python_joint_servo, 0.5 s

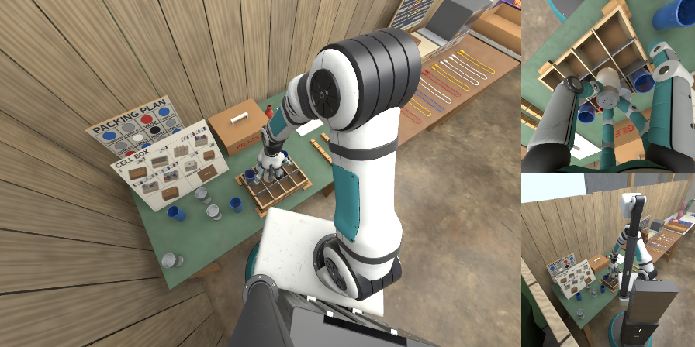R joints -37 31 125 2 24 -12, 390 256 184, -1 1 -100, 68 73 0, 27, tips 0 -26 146, 89 -29 145, 12 17 146, -11 15 146, -95 -31 143. Torso joints 861. Base. Camera 1 202 965, 41 10 -90, 24 -97 0
arm.servo_j([-0.650, 0.545, 2.178, 0.036, 0.421, -0.205])
arm.gripper.move(0.027)
arm.move_thumb(0.000, -0.026, 0.146)
arm.move_index(0.089, -0.029, 0.145)
arm.move_middle(0.012, 0.017, 0.146)
arm.move_ring(-0.011, 0.015, 0.146)
arm.move_little(-0.095, -0.031, 0.143)
torso.move(0.861)
base.move(0.000, 0.000, 0.000)

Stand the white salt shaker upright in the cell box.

arm.servo_j([-0.652, 0.598, 2.164, 0.010, 0.378, -0.179])
arm.gripper.move(0.013)
arm.move_thumb(0.000, -0.012, 0.140)
arm.move_middle(0.006, 0.008, 0.141)
arm.move_ring(-0.005, 0.006, 0.141)
arm.move_little(-0.099, -0.033, 0.140)
